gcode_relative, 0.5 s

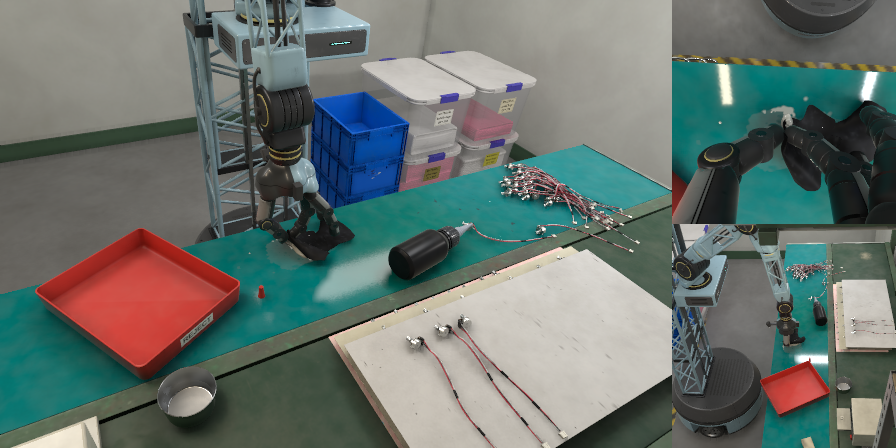R 525 -147 32, 0 2 -100, 0 100 2, 0, tips 0 -11 176, 30 94 176, 0 10 178, -30 94 176. Camera 1224 -439 633, -69 40 -61, 46 88 6

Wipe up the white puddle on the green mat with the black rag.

G91 G1 X0.1 Y-25.1 Z0.8
